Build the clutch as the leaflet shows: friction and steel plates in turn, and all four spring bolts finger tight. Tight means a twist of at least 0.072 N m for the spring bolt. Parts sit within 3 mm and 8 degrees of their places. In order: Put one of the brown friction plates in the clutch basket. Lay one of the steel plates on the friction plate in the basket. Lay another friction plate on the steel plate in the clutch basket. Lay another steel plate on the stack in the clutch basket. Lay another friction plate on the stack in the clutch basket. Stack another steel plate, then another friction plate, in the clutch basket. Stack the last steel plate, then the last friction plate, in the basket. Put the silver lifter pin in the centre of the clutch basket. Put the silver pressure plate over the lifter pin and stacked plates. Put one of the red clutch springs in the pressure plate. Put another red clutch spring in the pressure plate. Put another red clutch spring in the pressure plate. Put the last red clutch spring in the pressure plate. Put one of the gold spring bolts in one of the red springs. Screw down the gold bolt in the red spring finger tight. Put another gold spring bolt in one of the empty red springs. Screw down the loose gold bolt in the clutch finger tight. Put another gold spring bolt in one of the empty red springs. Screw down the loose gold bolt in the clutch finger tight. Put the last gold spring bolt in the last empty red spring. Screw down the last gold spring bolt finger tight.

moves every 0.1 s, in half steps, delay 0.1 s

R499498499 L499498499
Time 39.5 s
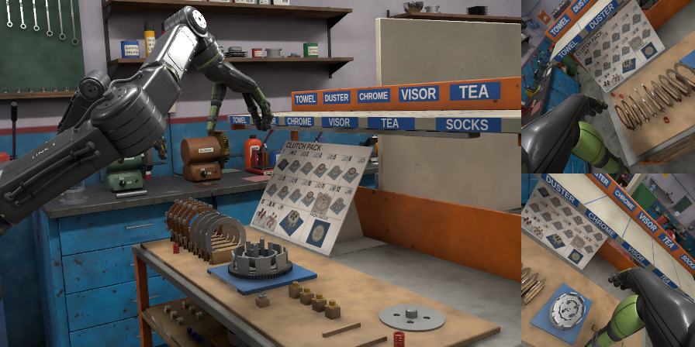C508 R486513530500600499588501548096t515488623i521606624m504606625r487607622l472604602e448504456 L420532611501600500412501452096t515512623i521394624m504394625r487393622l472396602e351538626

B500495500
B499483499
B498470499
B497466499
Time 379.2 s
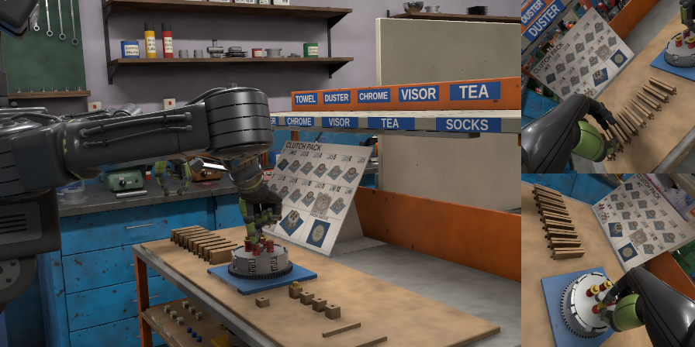C508 R493572531500600499542500591000t515536624i516556625m507543571r490540563l479539557e490507434 L441555602500600500403500476021t515471625i524435626m506436625r490459566l479461559e343514616

R500498497500560500500m500500497l501500498
R500498497500560500500t504519493m500500497r499500497l500500498
R500498497501560501500
R499498496500542500500t505519493m500500497r500501497l500500498
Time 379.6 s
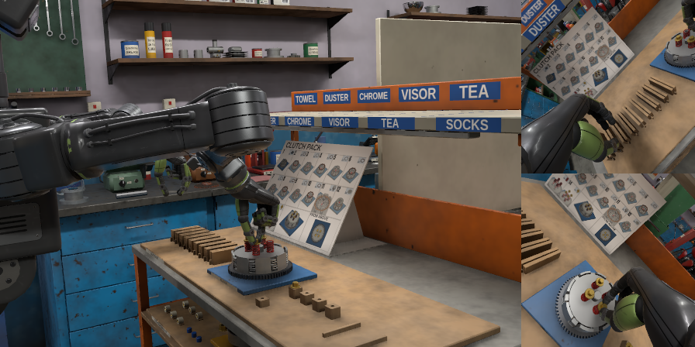C508 R493572531500600500577500564000t513536624i516556625m507543568r490540560l479540555e490506441 L441555602500600500403500476021t515471625i524435626m506436625r490459566l479461559e343514616

R499498496500518500500
Rm500500497r500501498l500501498
hold
hold
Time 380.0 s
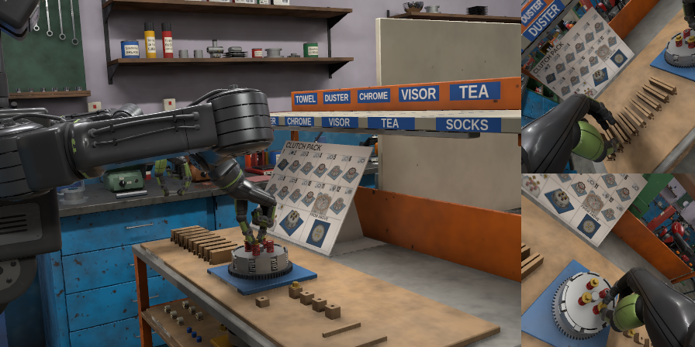C508 R493572531500600500588500547000t513536624i516556625m507544565r490541557l479540552e490507445 L441555602500600500403500476021t515471625i524435626m506436625r490459566l479461559e343514616

R500498497500512500500t505519493m500501499r500501499l500501499e498494516
R499498496500528500500
R499498496500536500500
R499498496500538500500
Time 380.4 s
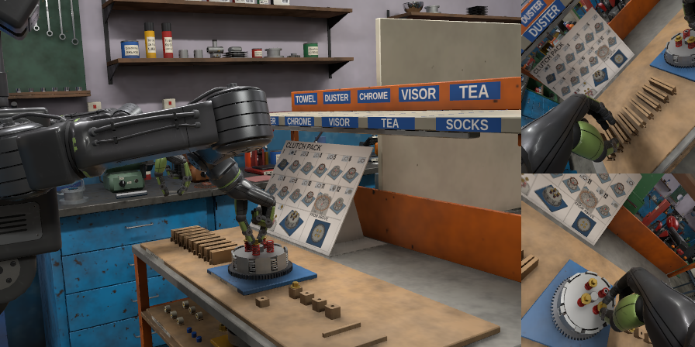C508 R493572531500600500594500535000t514536624i516556625m507545563r490542556l478541551e490506450 L441555602500600500403500476021t515471625i524435626m506436625r490459566l479461559e343514616

R499498496500540500500
R497498497500540500500
R497498497499528501500e495500530
hold
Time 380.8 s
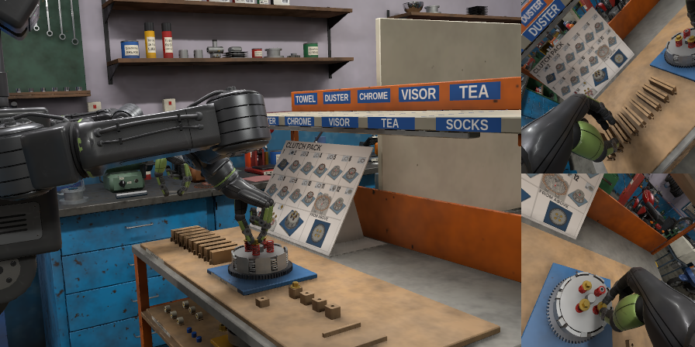C508 R493572531500600501600500509000t514536624i516556625m507545563r490542556l478541551e489507456 L441555602500600500403500476021t515471625i524435626m506436625r490459566l479461559e343514616

hold
R499498496500516500500
R499500496500532500500
R497500497500538500500
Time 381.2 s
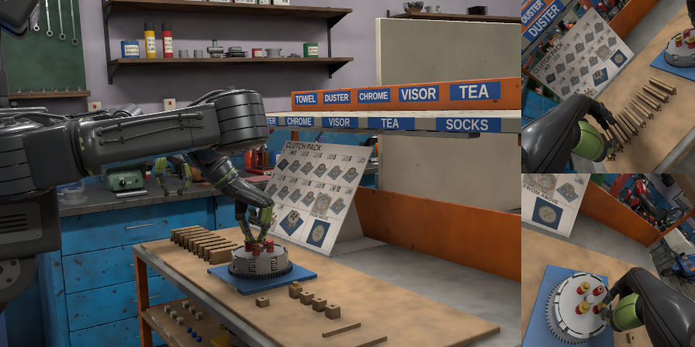C508 R493572531500600500600500496000t514536624i516556625m507545563r490542556l478541551e488508460 L441555602500600500403500476021t515471625i524435626m506436625r490459566l479461559e343514616

R497498497500540500500t506520492i503484493r499501500e491504537
R499498496500540500500
R499500496500536500500e489496532
R499498496500522500500
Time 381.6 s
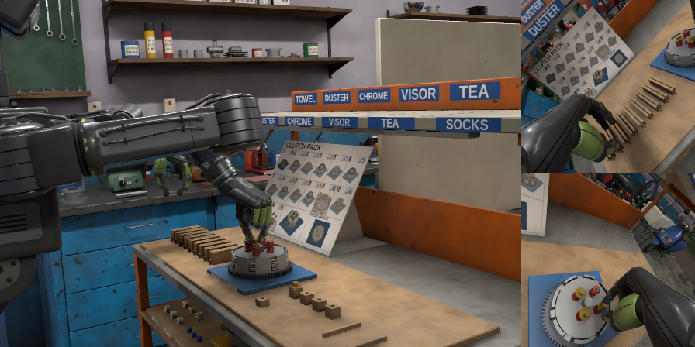C508 R493572531500600500595500470000t513537624i517555625m507545563r490543556l478541551e487508465 L441555602500600500403500476021t515471625i524435626m506436625r490459566l479461559e343514616

hold
Rt508519493
hold
R499498496500504500500
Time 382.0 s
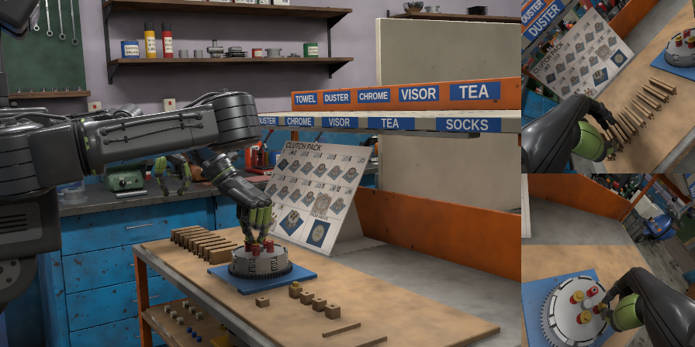C508 R493572531500600500592500461000t513537624i517555625m507545563r490543556l478541551e486507468 L441555602500600500403500476021t515471625i524435626m506436625r490459566l479461559e343514616

R497498497500516500500
R497498497501528501500
R497498497501532501500e489494527
R497498497500532500500e487484529
